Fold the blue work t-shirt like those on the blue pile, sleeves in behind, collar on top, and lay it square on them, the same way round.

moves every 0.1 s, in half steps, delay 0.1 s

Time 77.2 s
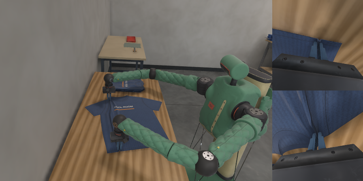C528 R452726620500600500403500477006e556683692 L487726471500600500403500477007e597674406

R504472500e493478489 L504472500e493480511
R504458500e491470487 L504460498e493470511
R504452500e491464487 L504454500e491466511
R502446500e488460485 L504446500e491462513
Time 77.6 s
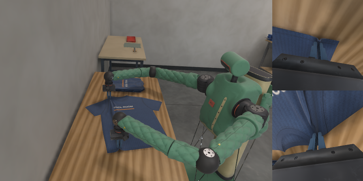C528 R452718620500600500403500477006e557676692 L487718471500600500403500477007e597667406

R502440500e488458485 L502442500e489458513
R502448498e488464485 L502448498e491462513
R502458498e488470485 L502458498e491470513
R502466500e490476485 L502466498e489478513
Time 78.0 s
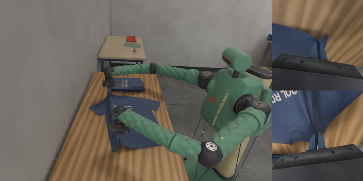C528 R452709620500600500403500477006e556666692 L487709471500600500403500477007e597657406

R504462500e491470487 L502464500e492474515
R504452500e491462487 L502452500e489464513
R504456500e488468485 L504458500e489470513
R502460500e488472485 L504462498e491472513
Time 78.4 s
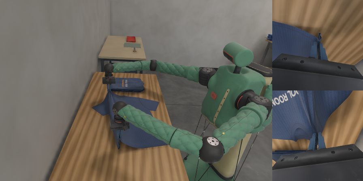C528 R452700620500600500403500477006e557658692 L487700471500600500403500477007e597650406

R502468498e488476483 L502470498e489478513
R502464498e488474483 L502464498e490474515
R502458500e490468485 L504458500e489470513
R502452500e490462485 L504452500e489464513
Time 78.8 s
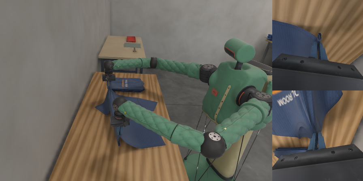C528 R452694620500600500403500477006e557651692 L487694471500600500403500477007e597642406

R504448500e488462485 L504452500e490462515
R504454500e488466485 L502456498e490464515
R502458500e488468483 L502460498e490470515
R502458500e488468483 L502458500e489470513
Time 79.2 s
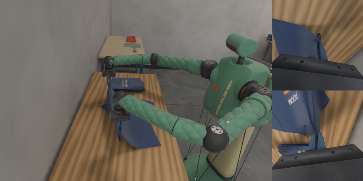C528 R452684620500600500403500477006e557642692 L487684471500600500403500477007e597634406

R502456498e488466483 L502456500e489468513
R504458500e488468485 L504460500e490468515
R504460500e488470483 L504462498e489472513
R504456500e488468483 L504458498e490470515
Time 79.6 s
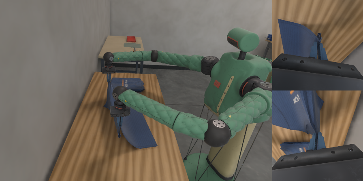C528 R452677621500600500403500477006e557634692 L487677471500600500403500477007e597625406

R502450498e488462483 L504452498e488464515
R502452498e486462481 L504452500e490462515
R502452500e488464483 L502452500e488464515
R504456500e488466483 L502456500e488466515
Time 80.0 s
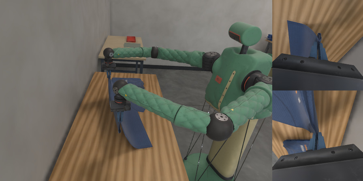C528 R452668620500600500403500477006e557625692 L487667471500600500403500477007e597616406

R504458500e488466483 L504460498e488468515
R502462498e488464483 L504464498e488468515
R502470500e488474483 L504472498e488476515
R504480500e488488483 L502482500e490490515
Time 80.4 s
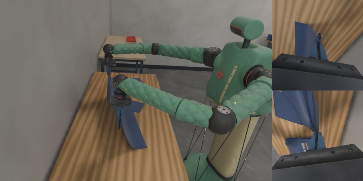C528 R452661620500600500403500477006e557617692 L487661471500600500403500477007e597608405

L502490500
hold
hold
hold
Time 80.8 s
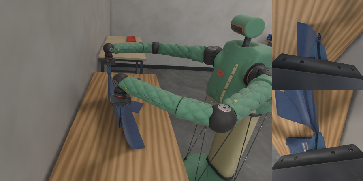C528 R452660620500600500403500477006e557616692 L487660471500600500403500477007e597608406

hold
hold
hold
hold
hold
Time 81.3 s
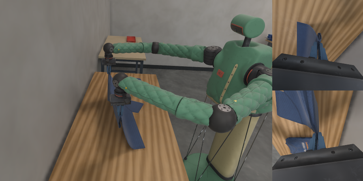C528 R452660620500600500403500477006e557616692 L487660471500600500403500477007e597607406

hold
hold
hold
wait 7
R500490498500500502500 L500492498500500502500
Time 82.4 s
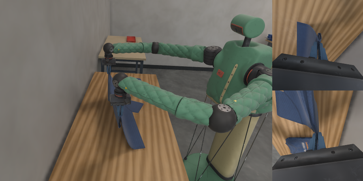C528 R452660620500600500403500477006e557616692 L487660471500600500403500477007e597607406

R498484498500500504500 L496486496500500504500
R496480496499500506500 L489480495501502506500
R496476496499502506500 L485476494499502506500
R491470495499502508500 L481472492499502508500
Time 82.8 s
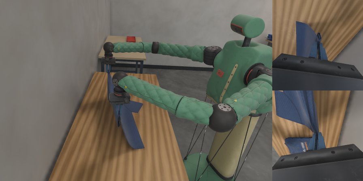C528 R450657620496600500403497477006e557615693 L485657471497600500403497478007e597606406

R489466495499502510500 L477468492499502510500
R487460493499504512500 L471462491497502510500
R487458493499504512500 L469458491497504512500
R485454492497502512500 L465456490498504514500
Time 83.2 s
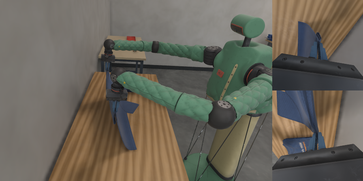C528 R447650619489599499403489480006e557613692 L478650469489599499403489480007e596603407

R485454492498502514500 L464456488498504514500e479482526
R483452492498504514500 L465452490498504514500
R483452494498504514490 L467452490500502514500
R483450492498504514500 L464452488500502514500
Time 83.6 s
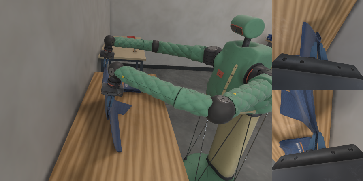C528 R443641618479598497404479482006e556612692 L470641467479598498404479482007e594598409

R483454492500504514500 L464454488498504514500
R483452492500504514500 L463454490498504514500
R483452494498504514500 L463454490498504514500
R483454494498504514500 L465454490498504514500
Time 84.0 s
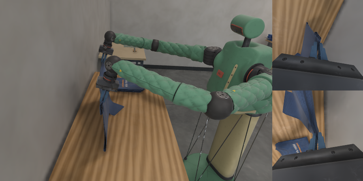C528 R438631616468595497406468485006e555609691 L460631465469595497406469486007e592595412

R483452494498504516500 L465452490498504516500e481486528
R485452492498504516500 L465452490498504516500e479484530
R485450492498504514500 L464452488498504514500
R483454492500504514500 L467456490498504514500
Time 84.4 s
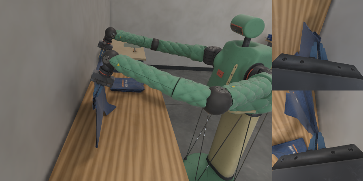C528 R435623615460591496409459488006e555607691 L453623463460592497409460489007e591591414

R483452492500504514500 L464454488498502516500
R483454492498504514500 L464454488498502514500
R483452492498502514500 L464452488500504514500
R485454494498502514500e484488480 L467454492500504514500
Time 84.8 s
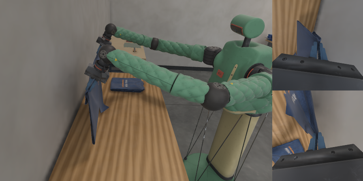C528 R430614614451587496413451491006e553605689 L444613461451587497413451491006e589588418

R487456493500504514500 L469456491498504514500
R487456493500504514500 L471458491497502512500
R487460493497504512500 L473462489499502512500
R489464495497502510500 L475466491499502512500
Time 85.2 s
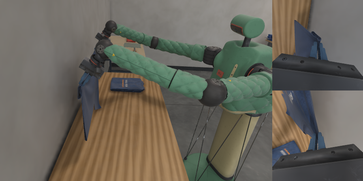C528 R426605612443582497418443494006e553603688 L437605459444583497418444494006e587586421

R491468495499502510500 L479468492499502510500
R493470495499502510500 L481470494497502508500
R495474494499502508500 L485472494497502508500e478494539
R496476496499502506500 L489478495499502508500e478496535
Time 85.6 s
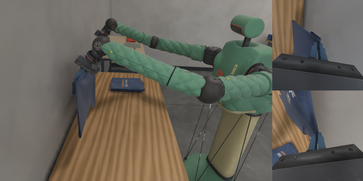C528 R424600612438579497422438495006e552602687 L432600458439579497421439496006e586583424

R496478496501502506500 L489478495
R498480496 L491484495501500506500
R500486496500500504500 L496488496
L500492496
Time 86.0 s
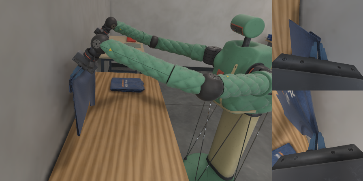C528 R423597611436577497423436496006e551601686 L429597457436577497423436496006e585582425

R502494498
hold
hold
hold
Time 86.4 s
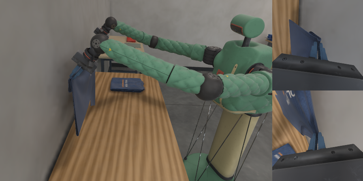C528 R422597611436576497424436496006e551601686 L429597458436577497423436496006e585582425

hold
L506496497
L508494497
hold
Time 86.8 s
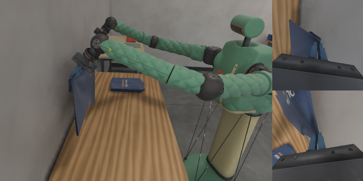C528 R422597611436576497424436496006e551601686 L429597457436577497423436496006e585582425

hold
hold
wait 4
R512502501498502500500 L510506499498502502500
R518512502 L516516500
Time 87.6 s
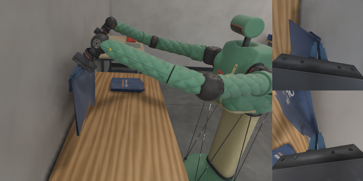C528 R423598611436577497424436497006e552601687 L430597457436577497424436497006e586583424

R526522501 L524524499
R530528501 L530528501500500498500
R538538500502500498500 L538540500
R546546501 L546546501
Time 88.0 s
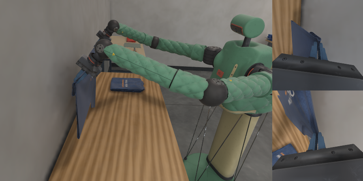C528 R430606612436577497423436497006e555604692 L436606458436577497423436497006e589587417

R553548502500502498500 L554552498502500498500e515532472
R561552501500500496500 L560556499
R563552501 L563552501500500498500
R564550501500500498500 L564550501500500496500
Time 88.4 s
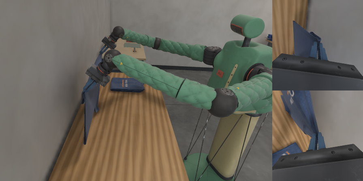C528 R440617612438578497422438497006e562608699 L447617458437578497422437497006e597592407

R565548503500500498500 L564550501
R565546503500500496500 L564548499502502496500
R566546501500500496500 L568548501e521526474
R568546501500500496500 L570550500500500496500
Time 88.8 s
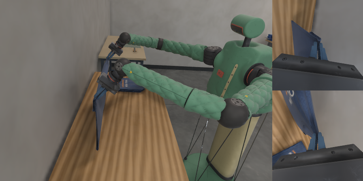C528 R455629613439579497421439497006e570610707 L462629459439579498421439497006e605598397

R571546502500500496500 L570548500500500496500
R571546502502500496500 L568548501501500494500
R569546503501500494500 L569548503501500494500
R564546501499500494500 L566548501499500494500
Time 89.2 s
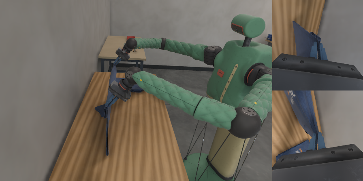C528 R468638613442581498419442496006e578610713 L474638459442581498419441497006e612602390

R565550503499502494500 L566550501499500494500
R567550503501500494500 L564550501501500494500e524522481
R565548503501500494500 L564550499501500494500
R564550501499500494500 L564552499501500494500
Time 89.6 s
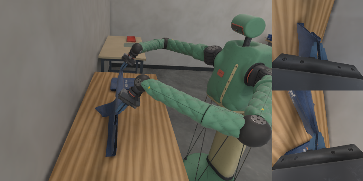C528 R483650614445584498416445497006e585610718 L489651460445584498416445497006e620607384

R563552501499500494500 L563554501499500494500
R563554501499500494500 L563556501499500494500
R563554503501500494500 L562554499501500494500
R561554501501500494500 L563556501501500494500
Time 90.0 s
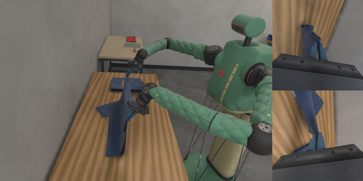C528 R494661614449586498414449496006e591610722 L501662460448586498414448497006e627612380

R560554499501500494500 L561556501499500494500e515522492
R561556501499500494500 L561558501499500494500e519522490
R561556503499502494500 L558556500501500494500e521524490
R561554501 L558556500
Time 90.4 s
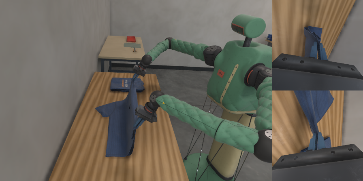C528 R508675615452588498412452497006e596611725 L514675461452588498412452496006e633617376

R561556501502500496500 L561558501500500496500
R559556502 L560558499500500496500
R558556500500500498500 L556556500
R559558502500500498500 L559558502500500498500
